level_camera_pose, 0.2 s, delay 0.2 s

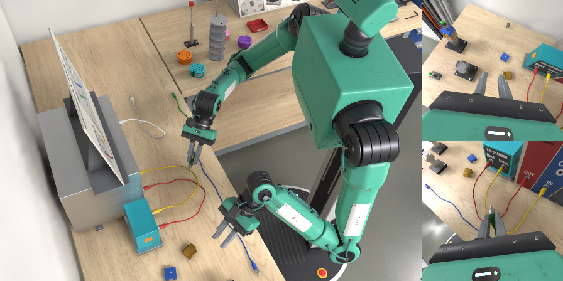R -20 1203 851, -23 76 -60, -93 0 36, 12. L 72 1152 532, -49 78 -39, -62 0 78, 25. Base. Camera 1327, 3 79 61, 100 -4 0
R495801463477576440407500536012 L518788383451578461438500578025 B500500500

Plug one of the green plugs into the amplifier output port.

R479798465460576449422500562000
